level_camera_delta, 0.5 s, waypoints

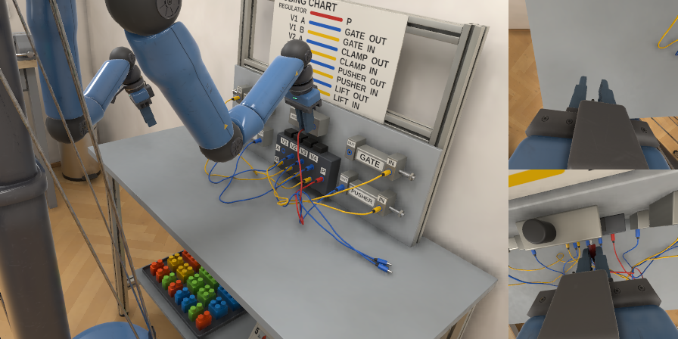R 185 466 1143, 27 94 22, 64 0 -77, 12. L -306 574 1355, 30 94 17, 48 0 -88, 25. Base. Camera 702, 4 48 88, 100 -8 0

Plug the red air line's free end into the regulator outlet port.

R510500508501500500489 L500499500500500500500 B500500500
